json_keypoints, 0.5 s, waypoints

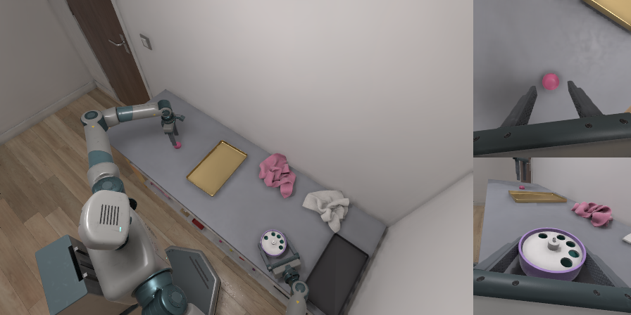R 565 -220 27, 25 92 -31, 96 -26 0, 123. L 473 594 80, 0 0 -100, -59 -81 0, 69. Base. Camera 234 -412 1283, 32 46 -83, 81 -58 -1
{"right": {"points": [535.0, -329.7, 64.9, 496.1, -201.0, 27.2, 633.8, -238.5, 27.5]}, "left": {"points": [473.4, 594.2, 199.7, 447.2, 557.7, 79.9, 499.6, 629.6, 79.5]}, "base": [0.0, 0.0, 0.000]}

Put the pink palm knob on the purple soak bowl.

{"right": {"points": [534.9, -330.0, 65.6, 501.2, -202.6, 28.3, 628.5, -237.2, 28.5]}, "left": {"points": [472.6, 601.0, 180.4, 447.2, 564.1, 60.4, 499.1, 637.6, 60.5]}}
